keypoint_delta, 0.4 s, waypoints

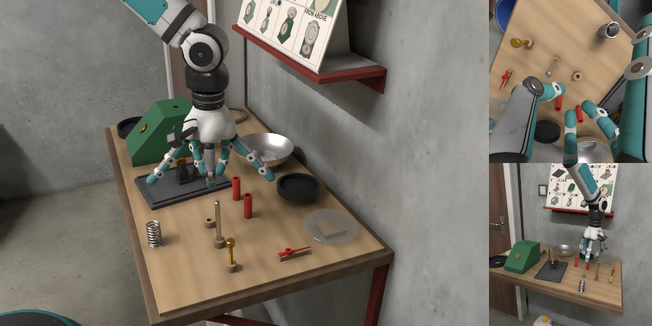R -71 451 741, -1 100 1, -5 -1 100, 34, tips 0 -25 146, 112 -36 130, 15 20 147, -15 20 146, -113 -36 129. Base. Camera 604, -1 50 87, 100 1 0

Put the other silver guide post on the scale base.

R512507454501500500501500500t500501500i501500499m500500500r500500500l500500500 B500500500
